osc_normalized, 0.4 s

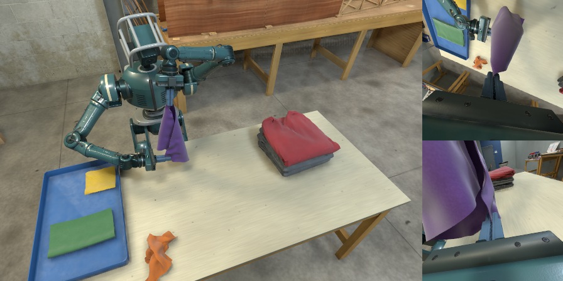R 427 11 955, -3 98 -19, 100 3 1, 2. L 398 58 1273, 39 -17 -91, -9 97 -23, 2. Base. Camera 1326 -28 1938, -68 20 -70, 29 96 0

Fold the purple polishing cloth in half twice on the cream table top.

[-0.027, -0.144, 0.064, -0.192, -0.023, -0.005, 1.00, -0.019, 0.105, -0.091, -0.082, 0.083, 0.334, 1.00, 0.000, 0.000, 0.000]
